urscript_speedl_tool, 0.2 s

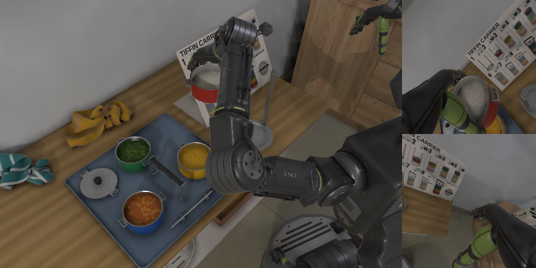R 492 548 859, 0 100 0, -40 0 91, 96, tips 15 -12 123, 21 106 124, 4 106 125, -13 107 122, -28 104 102. L 28 579 725, -2 100 1, 55 2 -83, 96, tips 15 14 122, 21 -112 120, 4 -112 122, -13 -109 121, -28 -105 102. Base. Camera 900, -1 75 67, 100 1 0

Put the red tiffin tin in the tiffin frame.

speedl(in_tool([0.000, 0.000, 0.000, 0.00, 0.00, 0.00]), a=5) # right
rq_move(0) # right
set_thumb([0.000, 0.000, 0.000]) # right
set_index([0.000, 0.000, 0.000]) # right
set_middle([0.000, 0.000, 0.000]) # right
set_ring([0.000, 0.000, 0.000]) # right
set_little([0.000, 0.000, 0.000]) # right
speedl(in_tool([0.214, 0.041, -0.008, 0.03, 0.00, -0.67]), a=5) # left
rq_move(2) # left
set_thumb([0.000, 0.000, 0.000]) # left
set_index([0.000, 0.000, 0.000]) # left
set_middle([0.000, 0.000, 0.000]) # left
set_ring([0.000, 0.000, 0.000]) # left
set_little([0.000, 0.000, 0.000]) # left
set_base([0.000, 0.000, 0.00])
